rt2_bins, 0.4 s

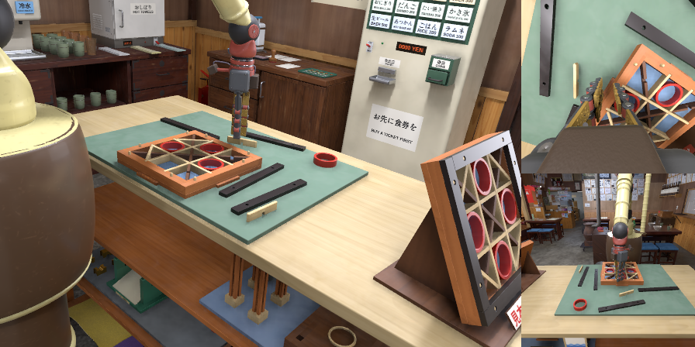R 632 -96 89, 0 -1 -100, -84 -55 1, 22. Base. Camera -249 -889 507, 71 56 -42, 65 -76 8

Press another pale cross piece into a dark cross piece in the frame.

0 173 157 118 128 128 98 212 128 128 128
